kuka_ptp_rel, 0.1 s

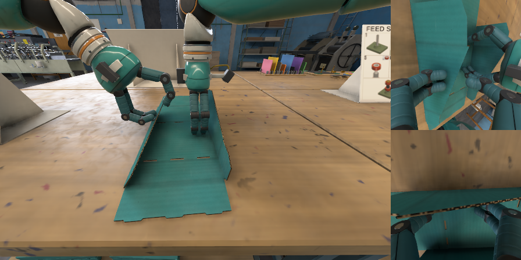R joints 86 24 -71 68 82 -87 -125, 513 -5 897, -1 0 -100, -100 -9 1, 70, tips 0 -44 144, 12 43 145, -12 43 145. L joints 68 58 -61 99 -77 56 -39, 478 78 940, 6 -63 -78, 7 -78 63, 31, tips 0 25 129, 12 -23 131, -12 -24 130. Torso joints 487. Base. Head 0 32. Camera 197 0 1066, 85 0 -53, 0 -100 0

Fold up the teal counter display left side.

R: GRIP(70.5)
L: PTP_REL {A1 -0.77, A2 -0.61, A3 0.28, A4 -0.45, A5 0.40, A6 -0.86, A7 -0.82}
L: GRIP(32.0)
